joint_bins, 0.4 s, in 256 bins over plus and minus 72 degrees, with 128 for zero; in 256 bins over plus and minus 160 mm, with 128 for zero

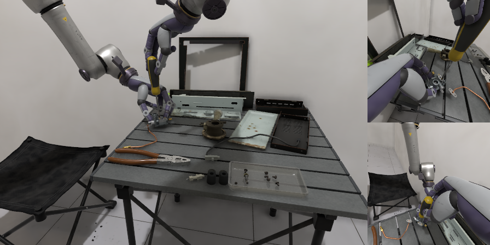R joints 1 76 73 -139 -39 76, 572 27 184, -21 16 -96, 27 96 9, 15, tips 15 36 136, 24 70 138, 5 65 137, -11 28 71. L joints 17 95 62 -112 -35 83, 601 62 23, -30 -55 -78, -88 48 0, 30, tips 17 -29 136, 24 -73 137, 6 -79 137, -11 -28 70. Camera 145 -487 320, 66 63 -40, 69 -72 -1

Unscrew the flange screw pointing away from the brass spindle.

127 121 142 145 138 120 1 128 128 128 128 128 128 128 128 128 128 128 128 128 128 128 128 128 128 37 128 129 128 128 128 128 128 128 128 128 128 128
